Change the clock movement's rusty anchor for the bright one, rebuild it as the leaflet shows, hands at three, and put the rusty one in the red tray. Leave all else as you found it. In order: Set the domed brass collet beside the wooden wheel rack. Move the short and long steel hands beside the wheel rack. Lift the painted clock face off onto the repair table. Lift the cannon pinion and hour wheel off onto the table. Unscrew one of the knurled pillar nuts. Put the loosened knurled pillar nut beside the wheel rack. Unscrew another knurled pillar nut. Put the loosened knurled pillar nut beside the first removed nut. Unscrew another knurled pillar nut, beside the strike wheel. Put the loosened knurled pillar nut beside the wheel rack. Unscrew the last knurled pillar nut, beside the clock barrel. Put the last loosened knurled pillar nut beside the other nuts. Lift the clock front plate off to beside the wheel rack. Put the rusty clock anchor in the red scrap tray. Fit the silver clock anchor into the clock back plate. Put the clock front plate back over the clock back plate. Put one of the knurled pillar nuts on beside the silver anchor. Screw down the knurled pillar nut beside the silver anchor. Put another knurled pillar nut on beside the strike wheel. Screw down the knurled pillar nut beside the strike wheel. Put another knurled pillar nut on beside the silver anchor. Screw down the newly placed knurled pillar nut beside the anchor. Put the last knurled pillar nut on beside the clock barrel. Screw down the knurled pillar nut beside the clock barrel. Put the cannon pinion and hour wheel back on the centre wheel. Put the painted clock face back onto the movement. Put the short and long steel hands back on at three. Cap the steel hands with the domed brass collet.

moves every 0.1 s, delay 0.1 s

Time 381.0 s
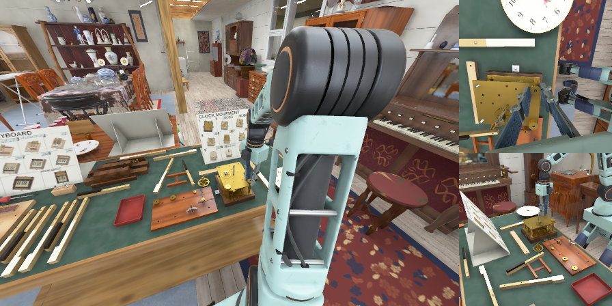C535 R522620371500600498564499423025e523509294

R500500500501461500500
R500500500501466500500
R500500500500481500500
hold
hold
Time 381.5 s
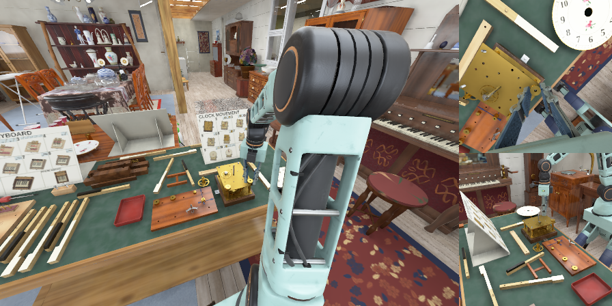C535 R522620371501600499594499467025e525509294

R500500500500500500500
hold
hold
R500499500
hold
R500500500
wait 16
R500500500500500500514
hold
hold
hold
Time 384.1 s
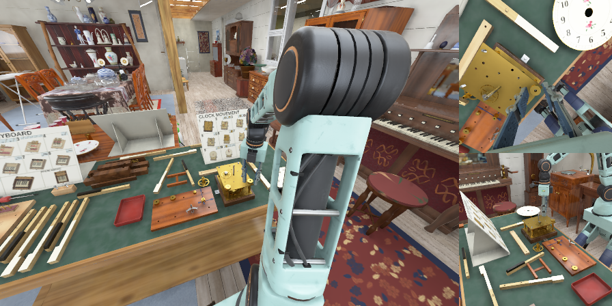C535 R522620371501600499594499467039e525509294

hold
hold
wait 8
R500500500500503500500
R500500500500514500500
R500500500500525500500
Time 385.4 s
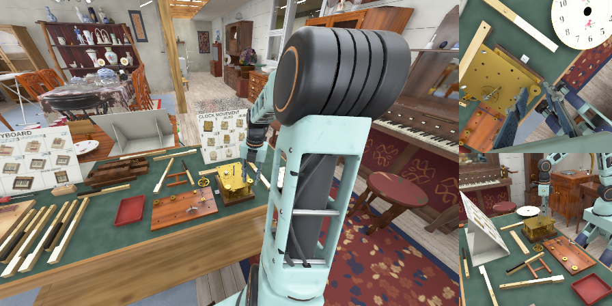C535 R522620371501600499593499463039e525509294

R500500500500530500500
R500500500500531500500
R499500500500530500500
R499500500500529500500
R500500500500530500500
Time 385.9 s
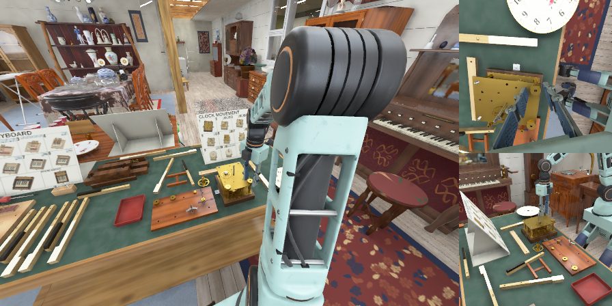C535 R522620371500600499558499419039e524509294

R500500500500530500500
R500500500500530500500
R500500500500530501500
R500500499500530501500
R500500499500530500500
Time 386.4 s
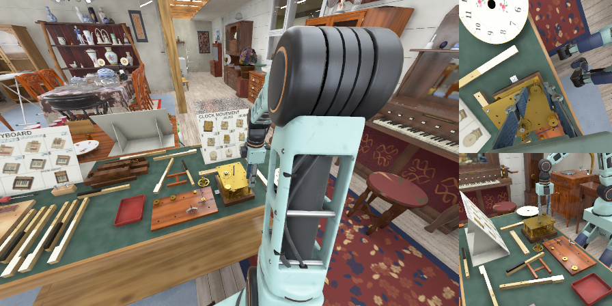C535 R522620372498600499504499400039e522509293

R500500500500530500500
R500500501500530500500
R501500501500530500500
R500500500500530500500
R500500500500530500500
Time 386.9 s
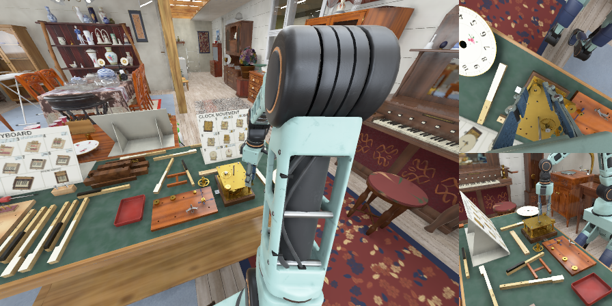C535 R523620372498600500449499414039e521509293

R500500500500531500500
R500500500500530500500
R500500500500529501500
R500500500500530501500
R500500500500530500500
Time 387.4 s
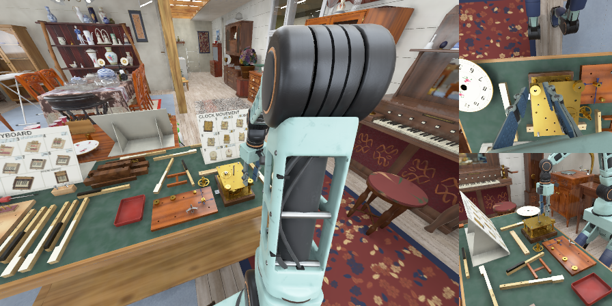C535 R523620371498600501410498457039e520509293

R500500500500530500500
R500500500500530500500
R500500500500530500500
R499500500500531500500
R500500500500527500500
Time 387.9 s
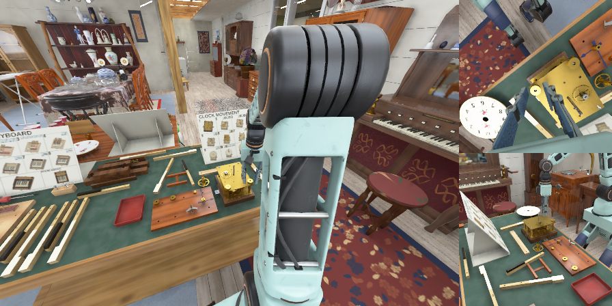C535 R524620371499600502401499513039e519509292

R500500501500516500500
hold
R500500500
hold
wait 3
R500500500500500501461
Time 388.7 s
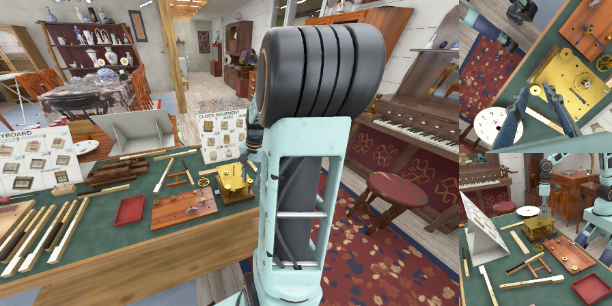C535 R524620371499600502406499533039e518509293

hold
hold
hold
hold
hold
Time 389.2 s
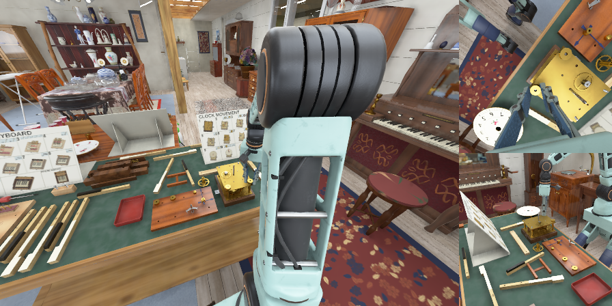C535 R524620371498600502406498533025e519509293

hold
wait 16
R500500500500496499500
R500500500500482499500
R500500500500468500500
R500500500500462500500
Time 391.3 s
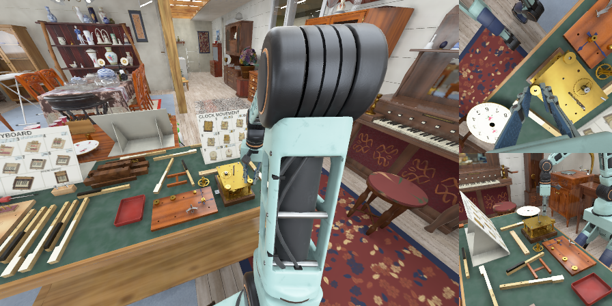C535 R524620371499600502402498521025e519509293

R500500500500461499500
R500500500500460499500
R500500500500461499500
R500500500500462499500
R500500500500461499500
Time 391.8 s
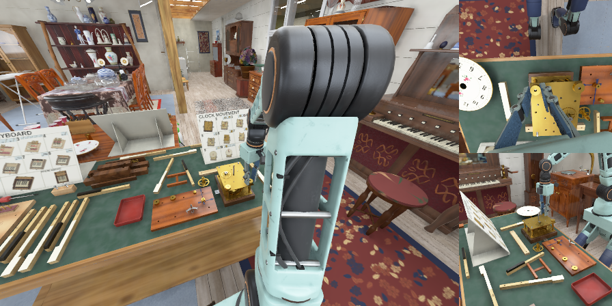C535 R523620371498600501417498444025e520509293

R500500500500460499500
R500500500500461500500
R500500500501461500500
R500500500501461499500
R500500500500462499500
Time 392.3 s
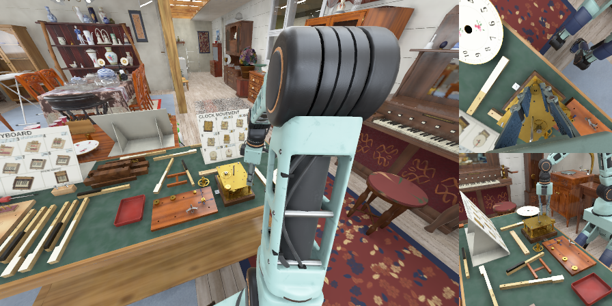C535 R523620372498600499471499404025e522509293

R500500500500462500500
R500500500500461500500
R500500500500461500500
R500500500501461500500
R500500500501460500500
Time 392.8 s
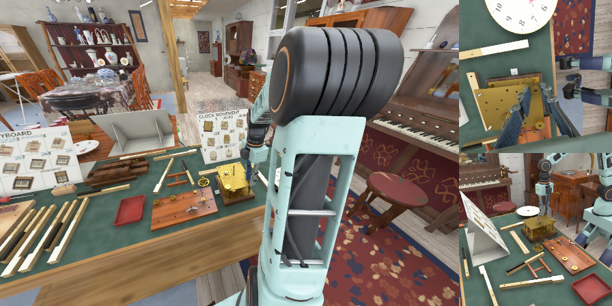C535 R522620371500600498550499413025e523509294

R500500500500461500500
R500500500500462500500
R500500500500464500500
R500500500500479500500
hold
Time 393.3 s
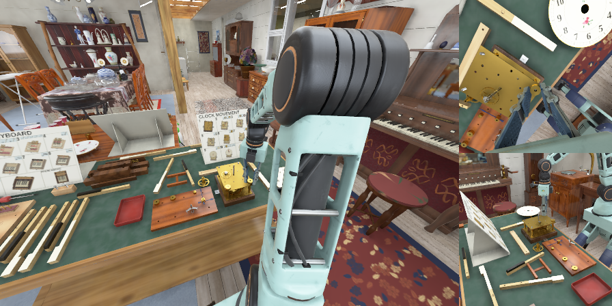C535 R522620371501600499592499462025e524509294

hold
hold
hold
hold
R500499500
hold
R500500500
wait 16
R500500500500500500515
R500500500500500500514
hold
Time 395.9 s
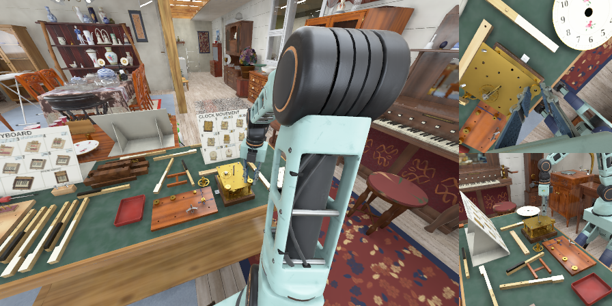C535 R522620371501600499594499467026e524509294

hold
hold
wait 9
R500500500500500500461
hold
hold
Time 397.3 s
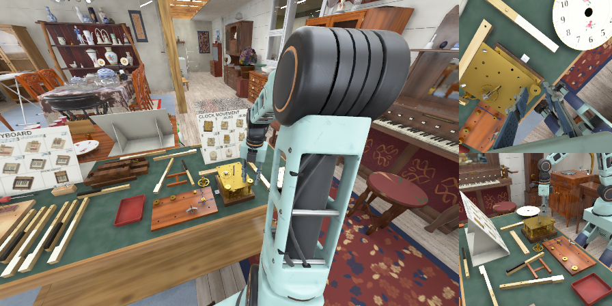C535 R522620371501600499594499467035e524509294

hold
hold
hold
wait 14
R500500500500500500515
R500500500500500500514
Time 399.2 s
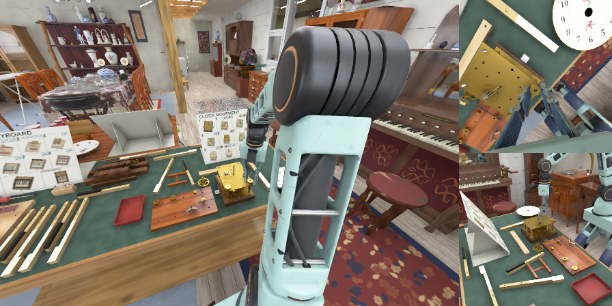C535 R522620371501600499594499467025e524509294

hold
hold
hold
hold
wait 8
R500500500500503500500
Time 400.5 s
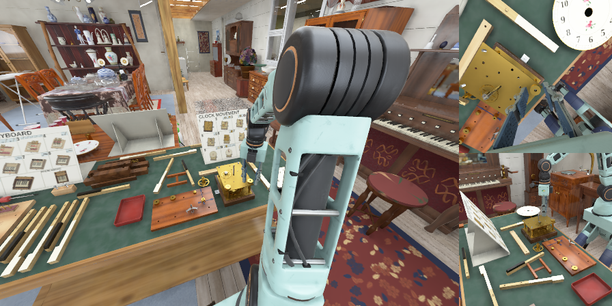C535 R522620371501600499594499467039e524509294

R500500500500514500500
R500500500500525500500
R500500500500530500500
R500500500500530500500
R500500500500530500500
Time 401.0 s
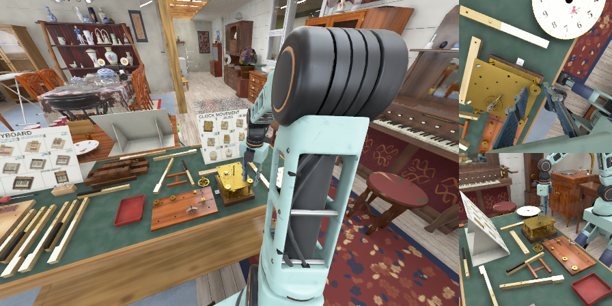C535 R522620371501600498579499439039e524509294

R500500500499531499500
R500500500499530499500
R500500500500530500500
R500500500500530500500
R500500500500530500500
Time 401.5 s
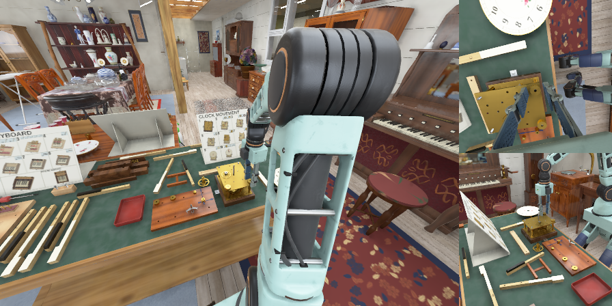C535 R522620371500600497538498408039e523509294

R499500500500530500500
R500500500500530500500
R500500500500530500500
R501500500499531500500
R500500500499530499500
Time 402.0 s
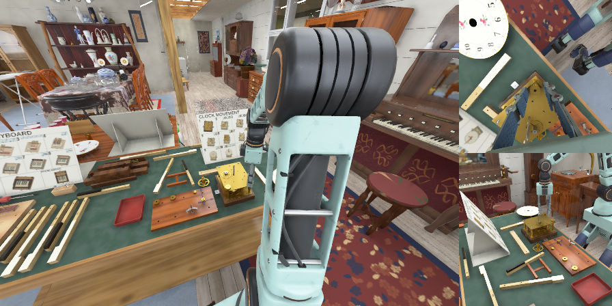C535 R523620372499600498481498402039e522509294

R500500500500530499500
R500500500500530500500
R500500500500530500500
R500500500500530500500
R499500500500530500500
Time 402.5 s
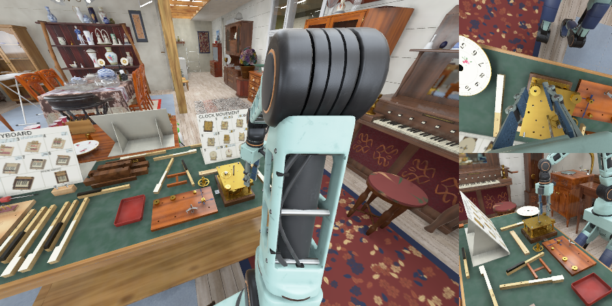C535 R523620371498600498426497433039e520509294

R500500500500530500500
R500500500500530500500
R500500500500530500500
R500500500499530500500
R500500500499530499500
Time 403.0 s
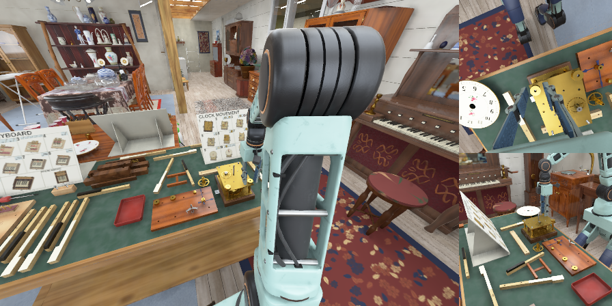C535 R523620371498600499402498479039e519509294

R501500500500530499500
R500500499500527500500
R500500499500516500500
R500500500500505500500
hold
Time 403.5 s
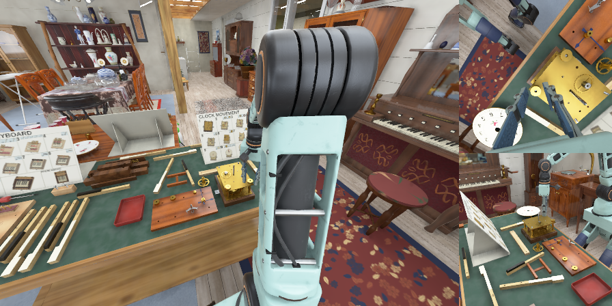C535 R523620370498600500405498533039e518509294

hold
hold
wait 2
R500500500500500500461
hold
hold
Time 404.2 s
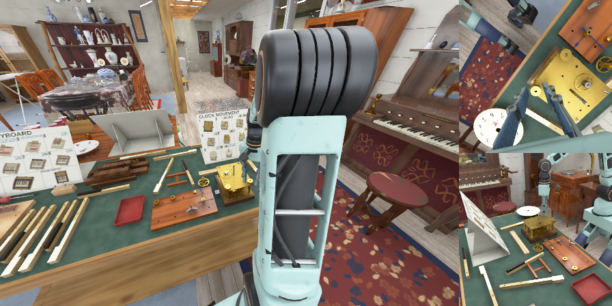C535 R524620370498600500406498533031e518509294

hold
hold
hold
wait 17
R500500500500498500500
R500500500500493500500
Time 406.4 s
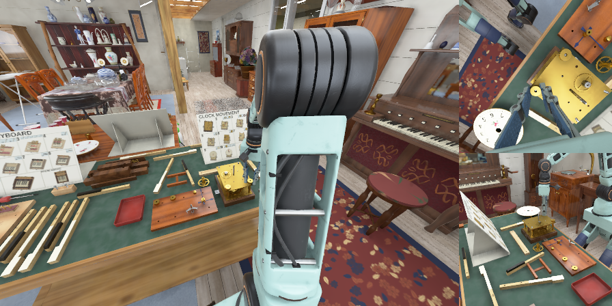C535 R524620370498600500406498533025e518509294

R500500500500488500500
R500500500500485500500
R500500500500484500500
R500500500500485500500
R500500500500485500500
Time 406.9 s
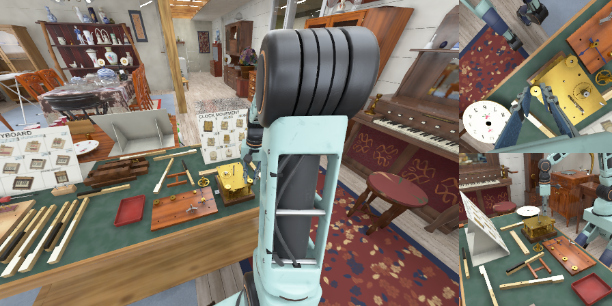C535 R524620371498600499401498511025e519509294

R500500500500485500500
R500500500500485500500
R500500500500485500500
R500500500500485501500
R500500500500485501500
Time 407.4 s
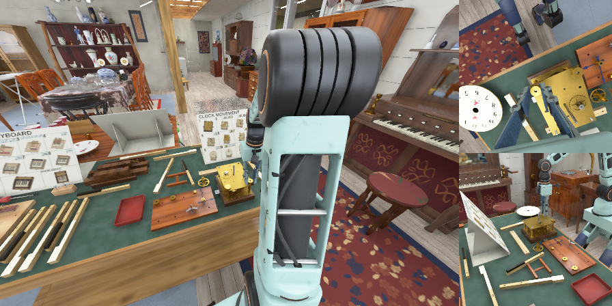C535 R524620371498600499401498486025e519509294

R500500500500485500500
R500500500500485500500
R500500500500485501500
R500500500500485501500
R500500500500485500500
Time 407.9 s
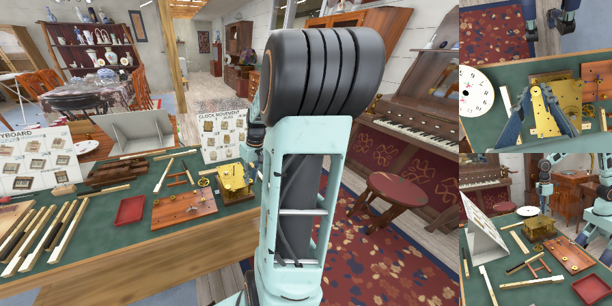C535 R524620371498600498411498455025e520509294

R500500500500485500500
R500500500500486501500
hold
R499500500500498500500
hold
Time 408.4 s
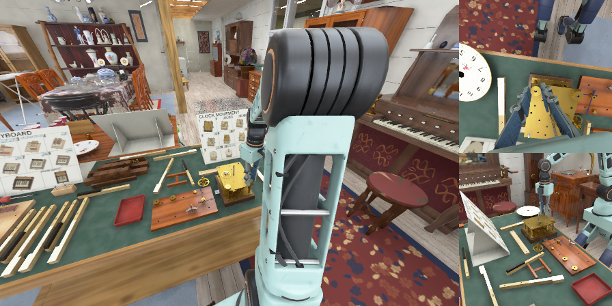C535 R523620371498600498424498435025e520509294

hold
R500500500500497500500
R500500500500485501500
R500500501500472501500
R500500501500467500500
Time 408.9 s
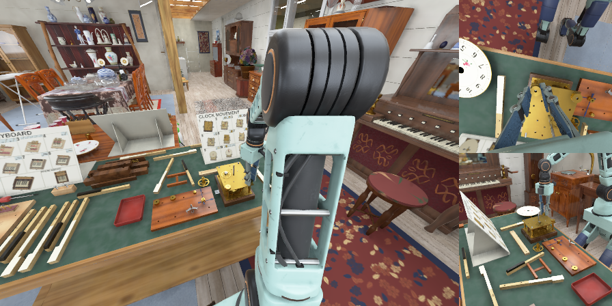C535 R523620371498600498431497427025e521509294

R499500501500467500500
R500500500500467501500
R500500500500467501500
R500500500500466500500
R500500500500466500500
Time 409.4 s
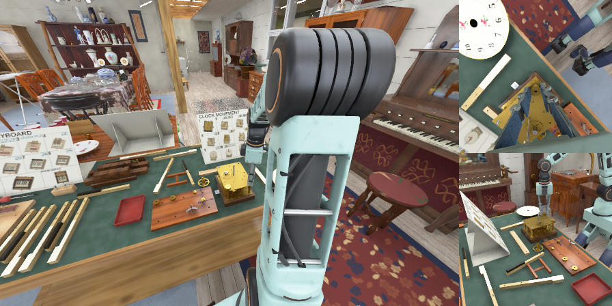C535 R523620372499600498487498401025e522509294

R500500500500467501500
R500500500500467500500
R500500500500467500500
R500500500500467501500
R500500500500467501500
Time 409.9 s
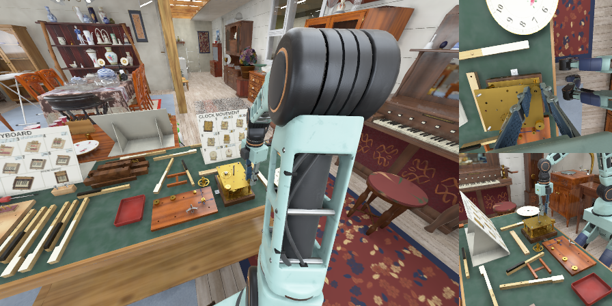C535 R522620372501600498550498413025e523509294

R500500500501466500500
R500500500501470500500
R500500500500483501500
R500500500500494501500
hold
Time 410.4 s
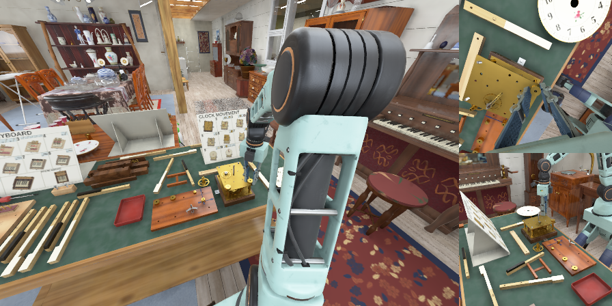C535 R522620371501600498586498450025e524509294

hold
R500500500500500500500
hold
R500499500
hold
hold
R500500500
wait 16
R500500500500500500514
hold
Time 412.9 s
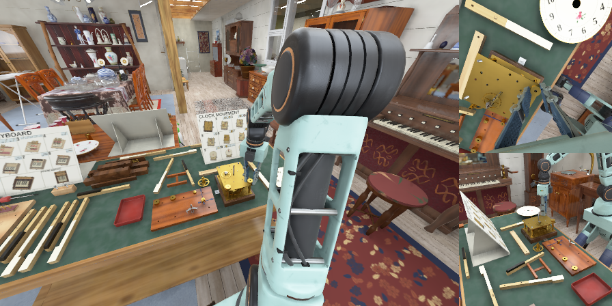C535 R522620371501600498587498452025e524509294

hold
hold
hold
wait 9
R500500500500507500500
R500500500500519500500
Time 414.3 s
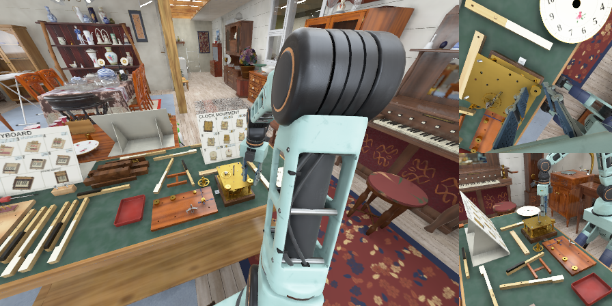C535 R522620371501600498587498452039e524509294

R500500500500528500500
R499500499500530500500
R499500499500530500500
R500500500500531499500
R500500500499530499500
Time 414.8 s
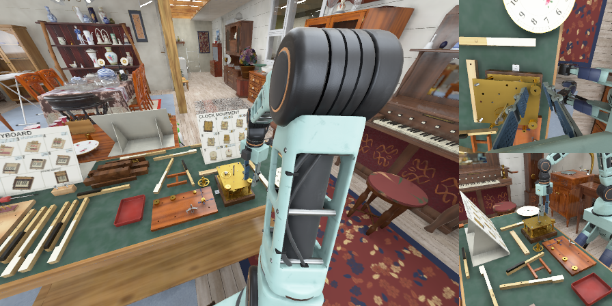C535 R522620371500600498560498420039e523509294

R500500500499530500500
R500500500500530500500
R500500500500530500500
R500500500500531500500
R500500500500530500500
